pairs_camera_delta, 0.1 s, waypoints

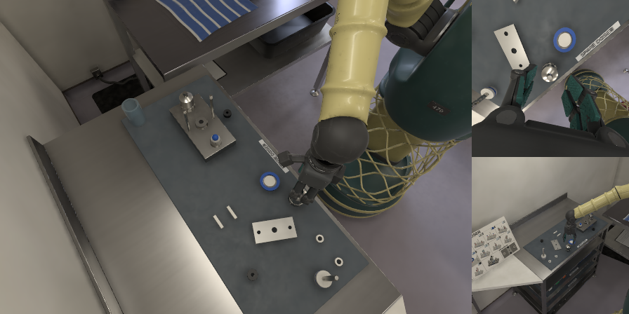R 167 66 666, -2 42 91, 42 -82 39, 58. Camera 755, 2 -43 -90

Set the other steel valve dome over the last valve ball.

position x=+0 y=+32 z=+64 rotation rx=-0.3 ry=-1.4 rz=-4.1
